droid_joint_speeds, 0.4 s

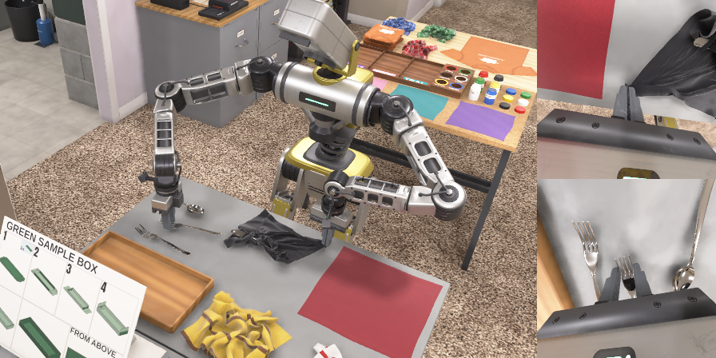R joints 69 51 -85 89 -103 79 -66, 471 -282 847, 0 0 -100, -97 -25 0, 23. L joints 62 51 -90 132 62 -85 81, 287 157 852, 1 -2 -100, -1 -100 2, 2. Torso joints 431. Base. Camera 1433 566 1952, -71 -38 -59, -50 86 5

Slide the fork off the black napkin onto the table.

[-0.01, 0.03, 0.01, -0.03, 0.01, -0.01, -0.04, 1.00, 0.00, 0.00, 0.00, 0.00, 0.00, 0.00, 0.00, 1.00, 0.000, 0.000, 0.000, 0.000]
